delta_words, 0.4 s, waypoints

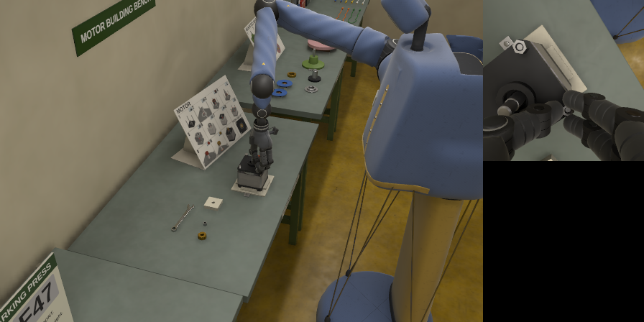R 72 1189 1710, -1 100 -1, 54 0 -84, 0, tips 0 -12 177, 15 8 177, -15 11 178. Base. Camera 1319, 0 56 83, 100 0 0

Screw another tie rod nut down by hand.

R right 3 near 1 tipnear 1 cw 45t500504499i500499500m500498499 B500500500
